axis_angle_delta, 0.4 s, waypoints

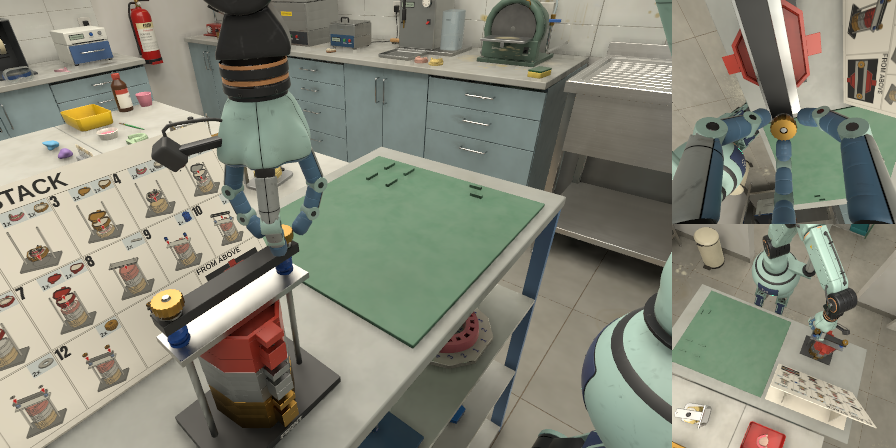R 361 356 230, 0 0 -100, 73 -68 0, 33, tips 0 -24 146, 22 12 146, -21 12 147. Base. Camera 49 588 476, 59 -61 -53, -74 -67 -5

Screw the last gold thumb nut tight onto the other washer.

position: 0.0 0.0 -0.1; rotation: 0.00 0.00 1.00 50.7; gripper: 3.4; thumb: 0.0 0.0 0.0; index: 0.0 0.0 0.0; middle: 0.1 0.0 0.0
base: 0.0 0.0 0.0
